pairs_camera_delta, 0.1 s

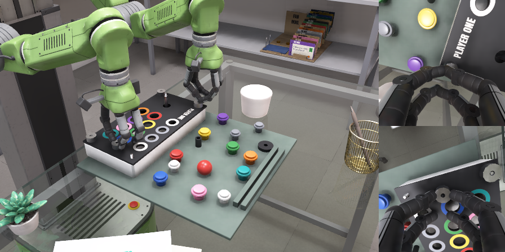R -151 29 841, 2 84 55, -65 -40 65, 16, tips 18 -14 147, 18 18 147, -18 15 147, -18 -15 147. L 41 -80 981, 3 84 54, -95 -15 28, 0, tips 18 7 143, 18 -1 141, -18 -7 148, -18 -2 142. Base. Camera 551, -2 -84 -55

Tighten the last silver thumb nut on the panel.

R: position x=-1 y=+3 z=+3 rotation rx=+0.2 ry=+0.0 rz=+0.1 grip=-16 thumb thumb_x=+0 thumb_y=+4 thumb_z=+0 index index_x=+0 index_y=-4 index_z=+0 middle middle_x=+0 middle_y=-5 middle_z=+0 ring ring_x=+0 ring_y=+5 ring_z=+0 | L: position x=-3 y=+4 z=+5 rotation rx=+0.6 ry=+0.0 rz=+0.3 grip=+4 thumb thumb_x=+0 thumb_y=+8 thumb_z=+4 index index_x=+0 index_y=-6 index_z=+6 middle middle_x=+0 middle_y=+3 middle_z=-1 ring ring_x=+0 ring_y=+7 ring_z=+4 | base forward=+0 left=+0 turn_left=+0.0
